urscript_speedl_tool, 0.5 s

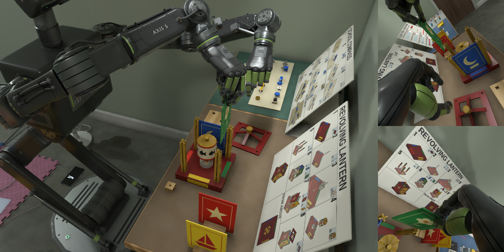R 89 463 642, -6 97 -25, 86 -7 -50, 0, tips 15 40 125, 24 51 126, 6 54 125, -10 43 56, -22 42 51. L 184 559 827, -7 98 -20, 31 21 93, 22, tips 15 -21 124, 15 -73 125, 7 -43 74, -10 -40 66, -22 -39 59. Base. Camera 1540, -2 65 76, 100 2 0

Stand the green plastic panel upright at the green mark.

speedl(in_tool([0.015, -0.006, 0.010, 0.02, -0.01, 0.08]), a=5) # right
rq_move(254) # right
set_thumb([0.000, 0.000, 0.000]) # right
set_index([0.000, 0.000, 0.000]) # right
set_middle([0.000, 0.000, 0.000]) # right
set_ring([0.000, 0.000, 0.000]) # right
set_little([0.000, 0.000, 0.000]) # right
speedl(in_tool([0.000, 0.000, 0.000, 0.00, 0.00, 0.00]), a=5) # left
rq_move(196) # left
set_thumb([0.000, 0.000, 0.000]) # left
set_index([0.000, 0.000, 0.000]) # left
set_middle([0.000, 0.000, 0.000]) # left
set_ring([0.000, 0.000, 0.000]) # left
set_little([0.000, 0.000, 0.000]) # left
set_base([0.000, 0.000, 0.000])
